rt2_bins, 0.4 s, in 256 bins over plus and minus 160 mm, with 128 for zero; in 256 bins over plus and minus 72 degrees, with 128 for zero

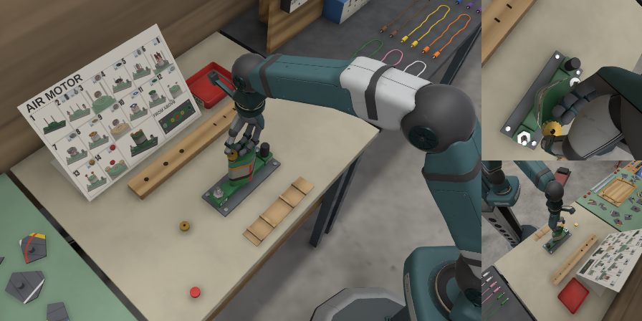R 509 -354 175, 47 37 -80, -63 -49 -60, 27, tips 15 27 124, 21 69 125, 4 69 125. Base. Camera 514 238 964, -2 -58 -82, -100 3 0

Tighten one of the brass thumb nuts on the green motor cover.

0 134 128 129 128 128 218 181 128 128 128 128 128 128 128 128 128 128 128 128
